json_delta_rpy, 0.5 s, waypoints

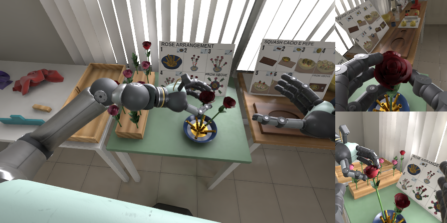R 461 -217 408, 54 84 -7, 84 -52 14, 126, tips 0 -75 145, 23 74 147, 0 74 147, -23 74 147. L 494 -43 342, 44 -84 -33, -90 -38 -22, 41, tips 0 30 145, 23 -20 146, 0 -29 146, -23 -7 146. Base. Camera 126 13 738, 59 11 -80, 18 -98 0

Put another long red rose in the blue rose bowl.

{"right": {"position": {"x": 0.1, "y": 0.0, "z": 0.0}}, "left": {"position": {"x": -0.5, "y": 2.6, "z": -8.0}, "rotation": {"roll": -0.4, "pitch": 0.0, "yaw": 0.0}, "grip": 0.21, "thumb": {"thumb_x": 0.0, "thumb_y": -6.1, "thumb_z": -1.2}, "index": {"index_x": 0.0, "index_y": 4.8, "index_z": -1.2}, "middle": {"middle_x": 0.0, "middle_y": 4.0, "middle_z": -0.9}, "ring": {"ring_x": 0.0, "ring_y": 2.1, "ring_z": -1.2}}}
